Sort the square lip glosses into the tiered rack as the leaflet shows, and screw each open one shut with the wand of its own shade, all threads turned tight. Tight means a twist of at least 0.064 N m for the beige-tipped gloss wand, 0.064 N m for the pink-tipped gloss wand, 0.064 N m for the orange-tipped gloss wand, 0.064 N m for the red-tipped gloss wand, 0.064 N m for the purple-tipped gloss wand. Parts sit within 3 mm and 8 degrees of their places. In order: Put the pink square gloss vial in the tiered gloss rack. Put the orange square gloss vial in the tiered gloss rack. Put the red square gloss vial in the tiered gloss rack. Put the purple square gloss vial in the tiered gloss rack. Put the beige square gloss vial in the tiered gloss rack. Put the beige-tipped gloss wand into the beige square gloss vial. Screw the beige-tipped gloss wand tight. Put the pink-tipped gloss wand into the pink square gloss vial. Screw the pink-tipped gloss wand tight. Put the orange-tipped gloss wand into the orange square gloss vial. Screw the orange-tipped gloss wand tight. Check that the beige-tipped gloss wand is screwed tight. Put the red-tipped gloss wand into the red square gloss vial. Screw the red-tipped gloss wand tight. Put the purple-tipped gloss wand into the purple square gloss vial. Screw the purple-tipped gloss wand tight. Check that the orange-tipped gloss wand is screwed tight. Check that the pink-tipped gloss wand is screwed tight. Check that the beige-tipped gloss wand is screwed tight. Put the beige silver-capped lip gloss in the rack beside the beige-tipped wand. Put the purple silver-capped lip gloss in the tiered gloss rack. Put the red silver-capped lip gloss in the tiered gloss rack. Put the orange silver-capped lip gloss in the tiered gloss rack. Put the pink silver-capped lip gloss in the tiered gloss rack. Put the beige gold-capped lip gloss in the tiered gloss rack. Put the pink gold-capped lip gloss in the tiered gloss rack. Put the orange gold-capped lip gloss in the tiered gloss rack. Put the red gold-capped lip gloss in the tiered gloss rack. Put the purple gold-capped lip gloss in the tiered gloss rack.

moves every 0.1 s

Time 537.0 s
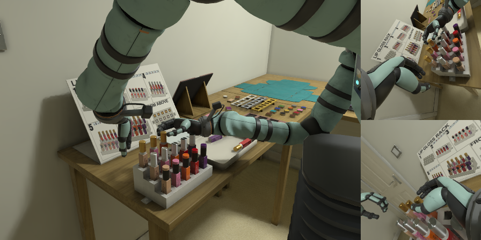C521 R489578425434505425425503566025t513520605i518558605m503558605e608587446 L467573389501600500506500400021t513478604i518444605m504444605e508485325

R507486508
R515488513504500497500
R524490518508500493500t500502500i500498500m500498500e516501516
R530492523510500491500t500504499i500499500m500499500e520499527
R534494526512500489500t500510498i500495499m500498500
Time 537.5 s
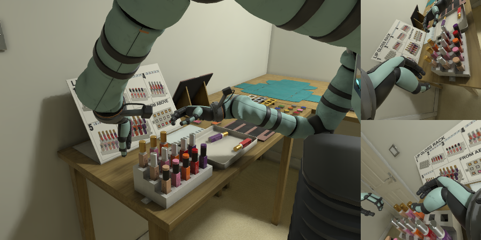C521 R500573435435522427426503567021t513523604i518557605m503557605e615588452 L467572389501600500506500400021t513478604i518444605m504444605e508485324

R535496528513500488500t500502500i500499500m500500501
R534497527514499488500t500505499i500496499m500498500
R531500522514499488500t500496501i500501501m500500501
R527504516514500488500m501500500
R524507513514500487500m500501500
